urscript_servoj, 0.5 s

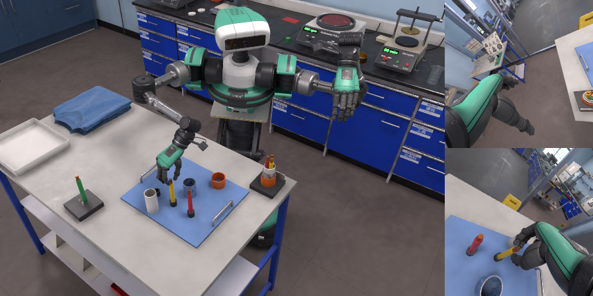R joints 105 34 -92 89 -125 94 -87, 625 -168 969, 3 -2 -100, 77 -64 4, 18, tips 15 30 124, 24 63 126, 6 63 125, -10 40 66, -21 39 60. L joints 104 63 -35 94 76 -115 21, 460 380 1245, 0 0 -100, -100 0 0, 96, tips 15 12 123, 21 -106 124, 4 -106 125, -13 -107 122, -28 -104 102. Torso joints 209. Base. Camera 1548 201 1932, -75 -14 -64, -19 98 0
servoj([1.8377, 0.5897, -1.6054, 1.5466, -2.1750, 1.6355, -1.5245]) # right
rq_move(207) # right
set_thumb([0.015, 0.030, 0.124]) # right
set_index([0.024, 0.063, 0.126]) # right
set_middle([0.006, 0.063, 0.125]) # right
set_ring([-0.010, 0.040, 0.066]) # right
set_little([-0.021, 0.039, 0.060]) # right
servoj([1.8085, 1.1027, -0.6116, 1.6394, 1.3296, -2.0073, 0.3613]) # left
rq_move(0) # left
set_thumb([0.015, 0.012, 0.123]) # left
set_index([0.021, -0.106, 0.124]) # left
set_middle([0.004, -0.106, 0.125]) # left
set_ring([-0.013, -0.107, 0.122]) # left
set_little([-0.028, -0.104, 0.102]) # left
set_torso([0.209])
set_base([0.000, 0.000, 0.0000])

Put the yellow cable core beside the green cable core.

servoj([1.8334, 0.5907, -1.6084, 1.5488, -2.1784, 1.6315, -1.5207]) # right
rq_move(252) # right
set_thumb([0.015, 0.037, 0.124]) # right
set_index([0.024, 0.052, 0.126]) # right
set_middle([0.006, 0.053, 0.125]) # right
set_ring([-0.010, 0.041, 0.065]) # right
